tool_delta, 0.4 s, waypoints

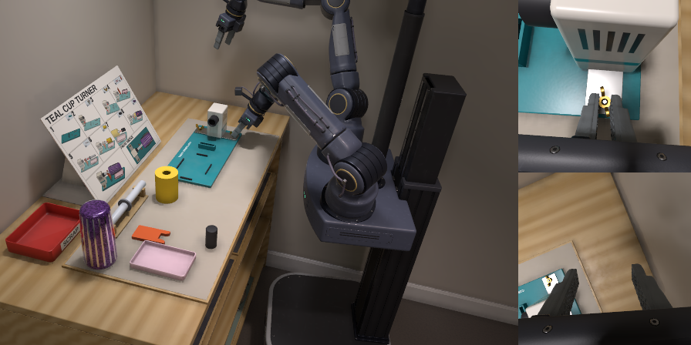R -83 591 1745, -29 94 18, 53 0 85, 60. L -11 849 1539, -50 86 12, 25 1 97, 12. Base. Camera 892, 5 55 83, 100 -9 0

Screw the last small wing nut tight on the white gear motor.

R500500500 L501499501481500531488 B500500500
